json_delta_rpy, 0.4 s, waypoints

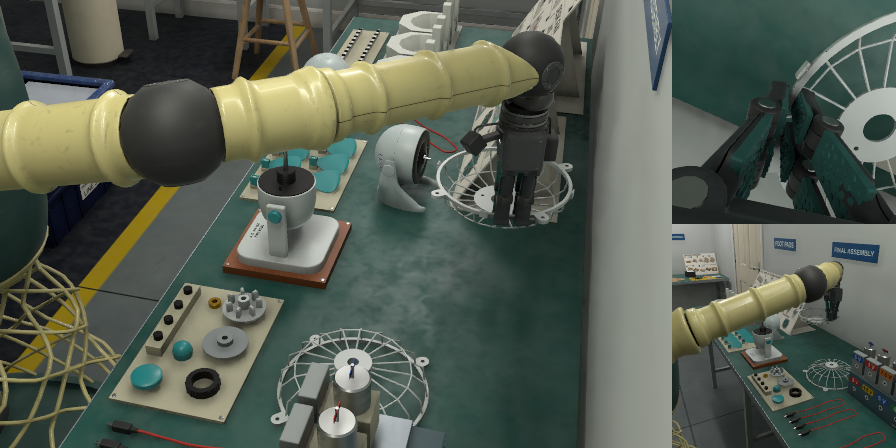R 959 -13 165, 1 0 -100, -9 100 0, 6. Base. Camera 858 -1042 844, -13 81 -57, 99 15 -1

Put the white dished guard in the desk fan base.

{"arm": {"position": {"x": -81.0, "y": -0.8, "z": 74.5}, "rotation": {"roll": 0.4, "pitch": 0.4, "yaw": -19.0}, "grip": 0.00}}
